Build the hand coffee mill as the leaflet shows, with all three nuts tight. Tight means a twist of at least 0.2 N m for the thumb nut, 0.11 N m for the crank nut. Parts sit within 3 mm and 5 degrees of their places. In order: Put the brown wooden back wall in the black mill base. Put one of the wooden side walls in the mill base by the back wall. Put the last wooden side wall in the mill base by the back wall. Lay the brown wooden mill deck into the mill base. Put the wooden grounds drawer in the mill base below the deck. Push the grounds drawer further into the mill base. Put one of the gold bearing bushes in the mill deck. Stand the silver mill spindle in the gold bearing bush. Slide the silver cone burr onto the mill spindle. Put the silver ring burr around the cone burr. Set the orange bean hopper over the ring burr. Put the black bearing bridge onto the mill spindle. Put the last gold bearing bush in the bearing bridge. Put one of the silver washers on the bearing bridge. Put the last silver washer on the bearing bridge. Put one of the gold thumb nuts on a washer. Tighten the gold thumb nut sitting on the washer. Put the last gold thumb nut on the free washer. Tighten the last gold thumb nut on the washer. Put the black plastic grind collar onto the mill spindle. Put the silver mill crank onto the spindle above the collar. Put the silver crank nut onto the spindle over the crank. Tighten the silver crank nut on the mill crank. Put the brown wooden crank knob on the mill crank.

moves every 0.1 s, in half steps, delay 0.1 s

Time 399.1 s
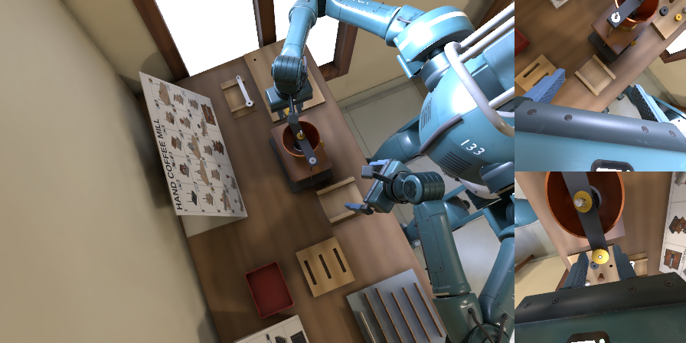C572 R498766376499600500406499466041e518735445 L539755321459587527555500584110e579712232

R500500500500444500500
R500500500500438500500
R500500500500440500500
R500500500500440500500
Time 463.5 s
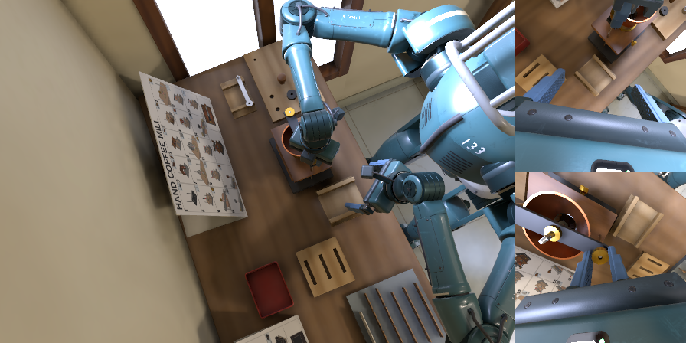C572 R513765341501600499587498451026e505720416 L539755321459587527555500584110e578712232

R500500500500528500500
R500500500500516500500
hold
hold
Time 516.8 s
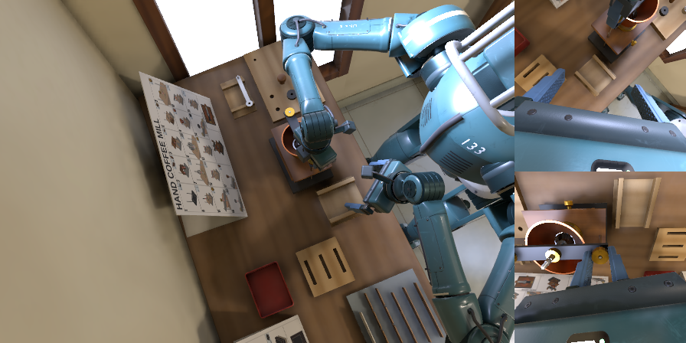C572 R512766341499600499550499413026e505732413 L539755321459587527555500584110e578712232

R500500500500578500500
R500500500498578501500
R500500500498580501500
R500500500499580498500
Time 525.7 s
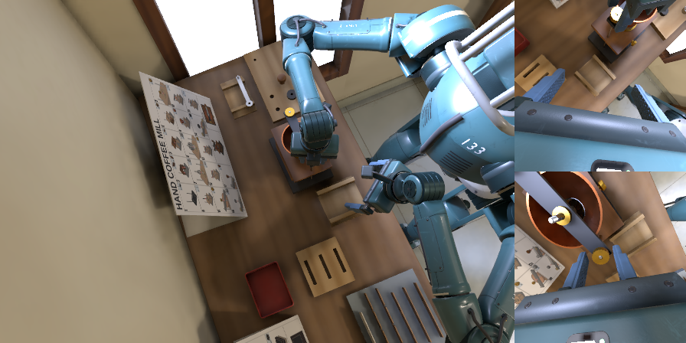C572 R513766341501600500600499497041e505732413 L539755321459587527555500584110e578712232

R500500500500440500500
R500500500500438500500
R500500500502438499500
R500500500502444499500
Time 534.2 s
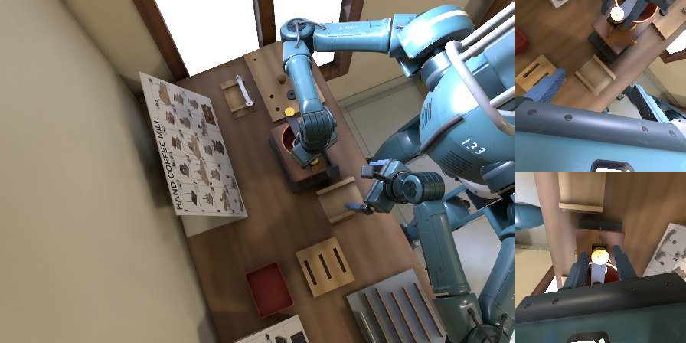C572 R512766341499600500424499436041e505734413 L539755321459587527555500584110e579712232

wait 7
R500500500500494500500
R500500500500472500500
R500500500500450500500
R500500500500440500500
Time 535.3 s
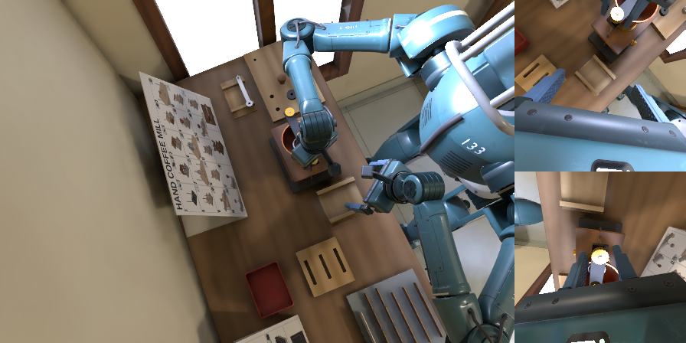C572 R512766341499600500430499429041e505734413 L539755321459587527555500584110e578712232

R500500500500438500500
R500500500500438500500
R500500500500438500500
R500500500500440500500
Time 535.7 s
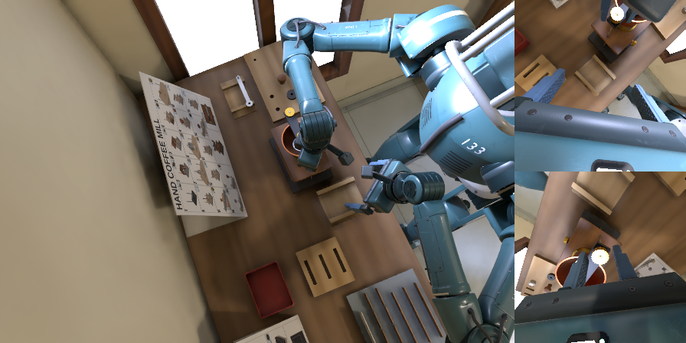C572 R512766341499600499469499405041e505733413 L539755321459587527555500584110e578712232

R500500500500440500500
R500500500500438500500
R500500500500438500500
R500500500500440500500
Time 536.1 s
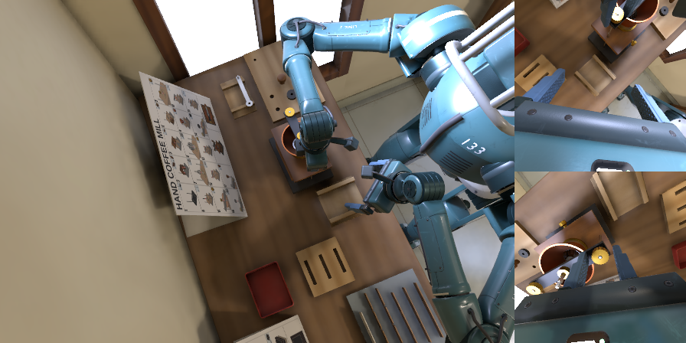C572 R512766341500600499515499401041e505733413 L539755321459587527555500584110e578712232

R500500500500440500500
R500500500500440500500
R500500500500438500500
R500500500500438500500
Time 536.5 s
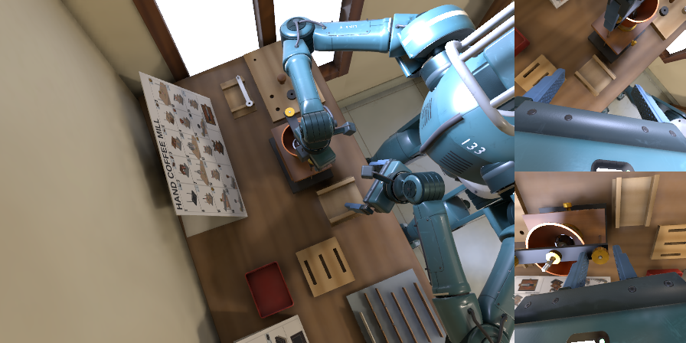C572 R512766341500600499557499418041e505733413 L539755321459587527555500584110e578712232

R500500500500438500500
R500500500500440500500
R500500500500440500500
R500500500500438500500
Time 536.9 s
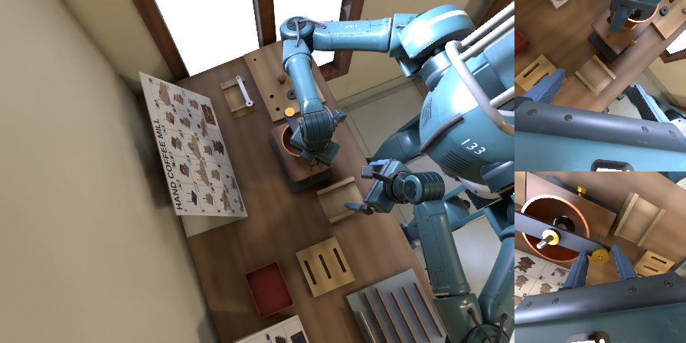C572 R513766341501600499588499453041e505732413 L539755321459587527555500584110e578712232

R500500500500438500500
R500500500500438500500
R500500500500440500500
R500500500500440500500
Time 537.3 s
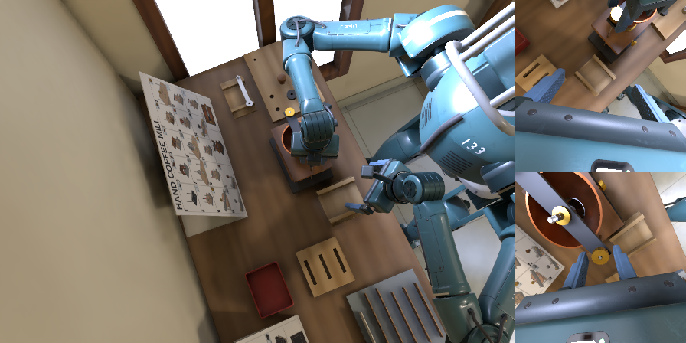C572 R513766341501600500600499498041e505732413 L539755321459587527555500584110e578712232

R500500500500440500500
R500500500500438500500
R500500500502438499500
R500500500502444499500
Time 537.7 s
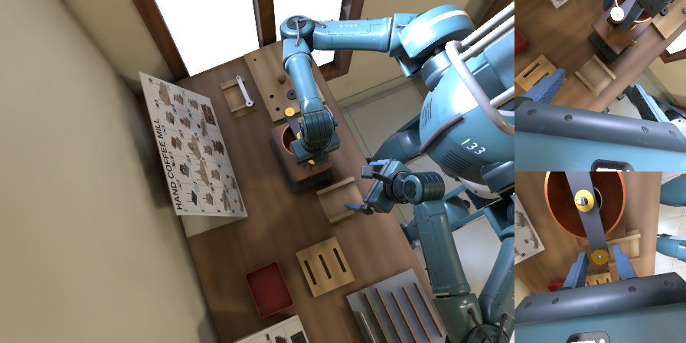C572 R513766342501600500591499542041e505732413 L539755321459587527555500584110e578712232

R499500498500468500500
hold
R500500500
R501500502500500500500
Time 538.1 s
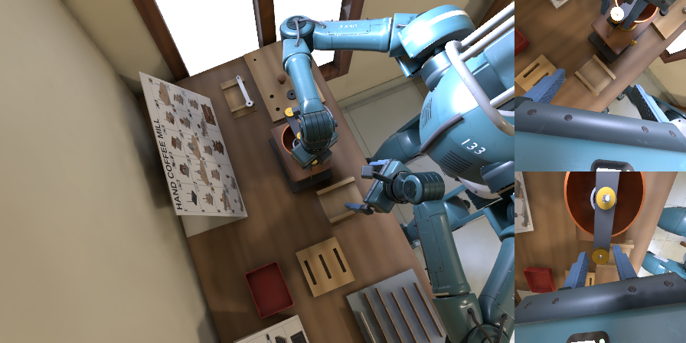C572 R513766341501600501576499564041e505732413 L539755321459587527555500584110e578712232

hold
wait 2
R500500500500500500497
hold
R500500500500500500497
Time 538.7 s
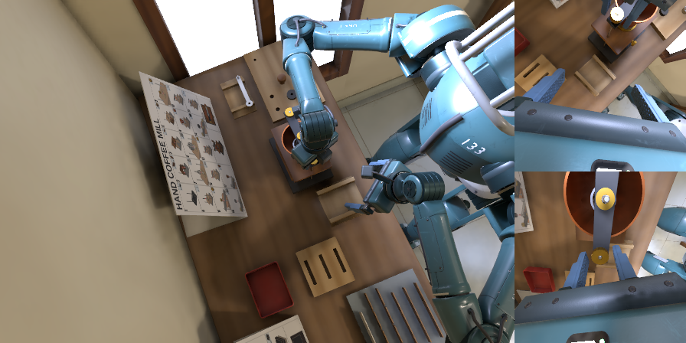C572 R513766342501600501576499565038e505732413 L539755321459587527555500584110e578712232

hold
R500500500500500500497
hold
R500500500500500500497
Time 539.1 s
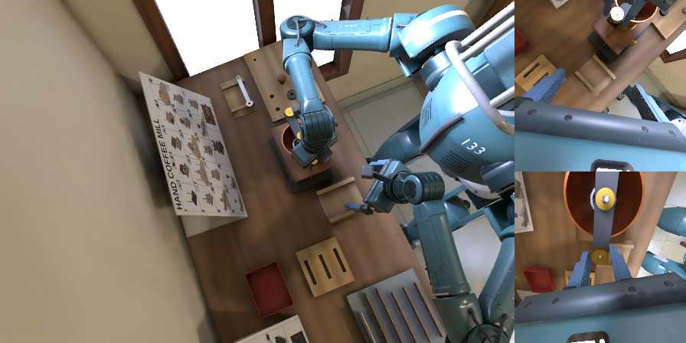C572 R513766342501600501576499565032e505732413 L539755321459587527555500584110e578712232

hold
R500500500500500500497
hold
R500500500500500500497
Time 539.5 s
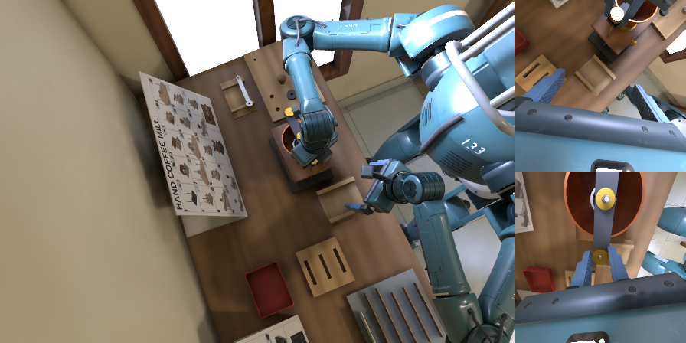C572 R513766342501600501576499565027e505732413 L539755321459587527555500584110e578712232

hold
R500500500500500500497
hold
hold
hold
R500500500500500500497
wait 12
R500500500500508500500
R500500500500536500500
R500500500500564500500
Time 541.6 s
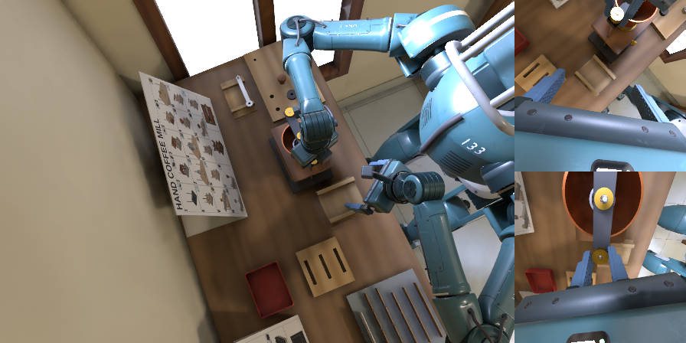C572 R513766342501600501580499560026e505732413 L539755321459587527555500584110e578712232

R500500500500578500500
R500500500500580500500
R500500500500580500500
R500500500500580500500
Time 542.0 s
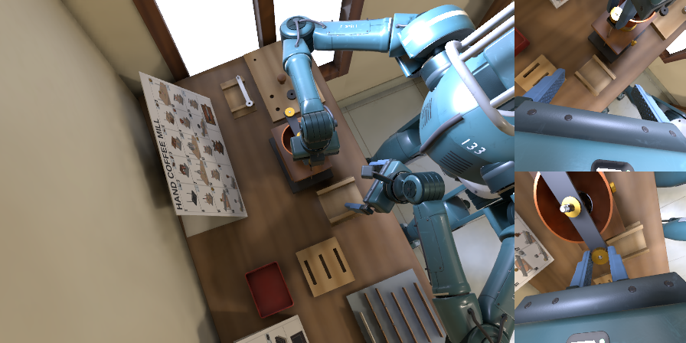C572 R513766341501600500600499507026e505732413 L539755321459587527555500584110e578712232

R500500500500580500500
R500500500500578500500
R500500500500578500500
R500500500500580500500
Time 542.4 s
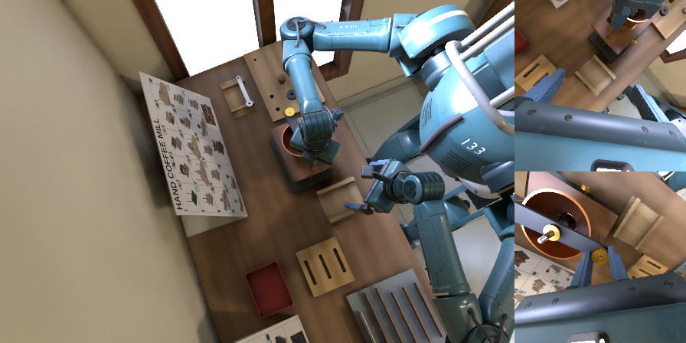C572 R513766341501600499586499450026e505733413 L539755321459587527555500584110e579712232

R500500500500580500500
R500500500500578500500
R500500500500578500500
R500500500500580500500
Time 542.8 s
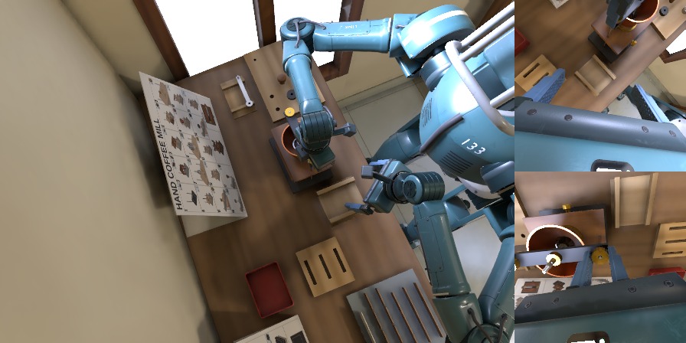C572 R512766341500600499543499410026e505733413 L539755321459587527555500584110e578712232

R500500500500580500500
R500500500500578500500
R500500500501578502500
R500500500501580502500
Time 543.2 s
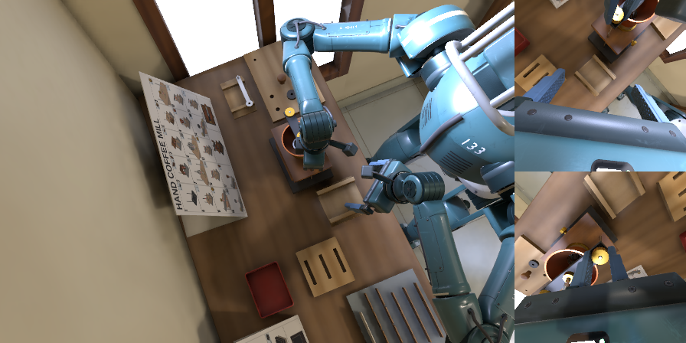C572 R512766341500600499485499401026e505734413 L539755321459587527555500584110e578712232

R500500500500580500500
R500500500500578500500
R500500500500572500500
R500500500500544500500
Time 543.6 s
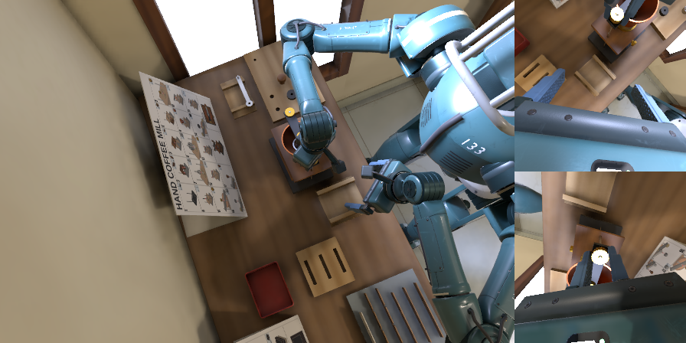C572 R512766341499600500432499426027e505734412 L539755321459587527555500584110e578712232

hold
R500500500500502500497
R500500500500500500497
hold
R500500500500498500497
hold
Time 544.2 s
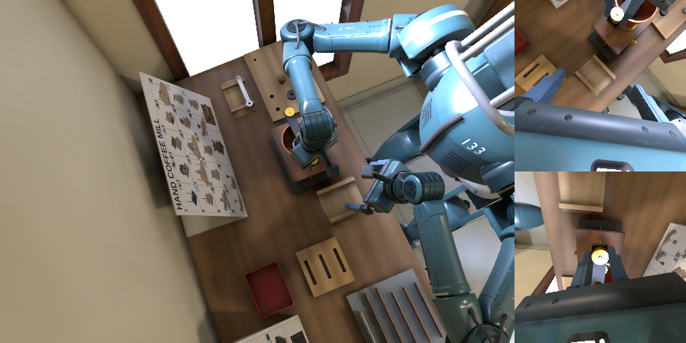C572 R512766341499600500423499436025e505734412 L539755321459587527555500584110e578712232

hold
R500500500500500500516
hold
hold
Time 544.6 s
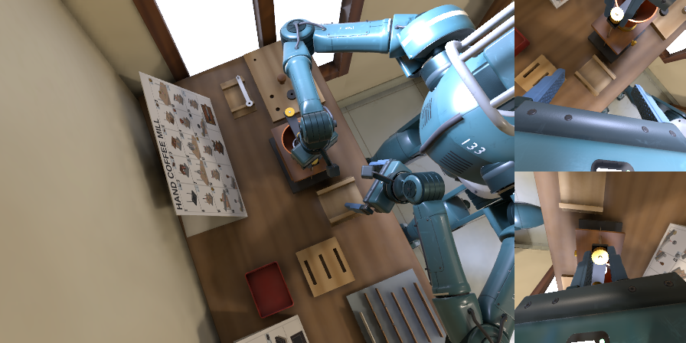C572 R512766341499600500424499435028e505734412 L539755321459587527555500584110e578712232

hold
hold
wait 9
R500500500500494500500
R500500500500472500500
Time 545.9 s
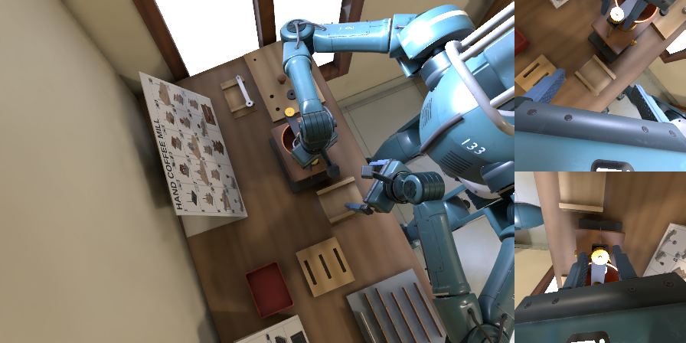C572 R512766341499600500424499435041e505734412 L539755321459587527555500584110e578712232

R500500500500450500500
R500500500500440500500
R500500500500438500500
R500500500500438500500
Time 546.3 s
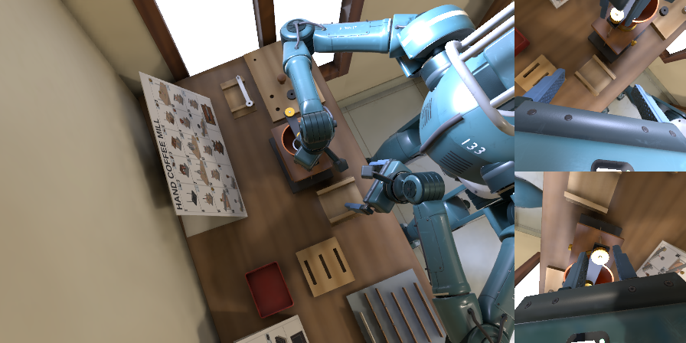C572 R512766341499600500448499415041e505734412 L539755321459587527555500584110e578712232

R498500501500440500500
R498500501500440500500
R500500500500438500500
R500500500500438500500
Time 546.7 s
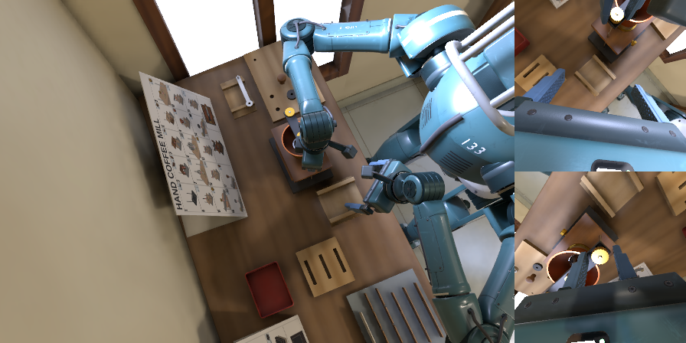C572 R512766341499600499491499400041e505734413 L539755321459587527555500584110e578712232

R500500500500440500500
R501500502500440500500
R501500502500438500500
R500500500500438500500
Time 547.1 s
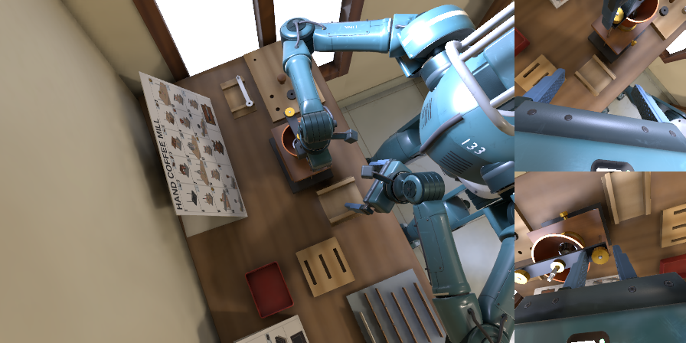C572 R512766341500600499537499407041e505733413 L539755321459587527555500584110e578712232

R499500498500440500500
R499500498500440500500
R500500500500438500500
R500500500500438500500
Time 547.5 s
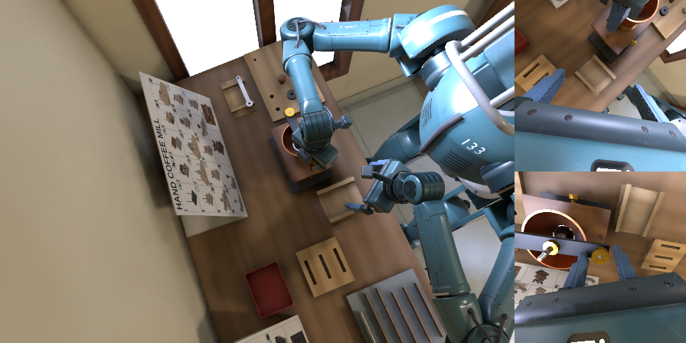C572 R512766341500600499575499433041e505733413 L539755321459587527555500584110e578712232

R500500500500440500500
R500500500500440500500
R500500500500438500500
R500500500500438500500
